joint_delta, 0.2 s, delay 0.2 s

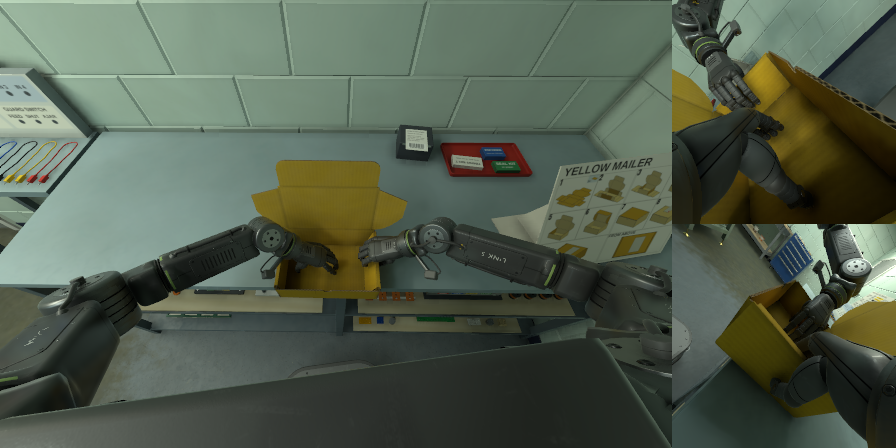R joints 29 56 -64 107 -97 36 123, 393 -146 835, 15 10 -98, 10 99 12, 17, tips 16 30 101, 18 60 105, 3 60 104, -11 64 102, -23 65 92. L joints 44 31 -79 91 81 -49 -52, 399 11 813, 1 -3 -100, 14 99 -3, 81, tips 12 10 102, 18 -89 104, 3 -89 105, -11 -90 102, -23 -86 87. Torso joints 801. Base. Head -7 56. Camera 117 -10 1459, 55 -7 -83, -12 -99 0

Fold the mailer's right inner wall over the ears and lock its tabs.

R492502500501478474481483t497523491i499484496m500492499r500493500l500494500 L498492495483498498497492t501495501i500500500m500505502r500500500l500500500 T499 B500500500
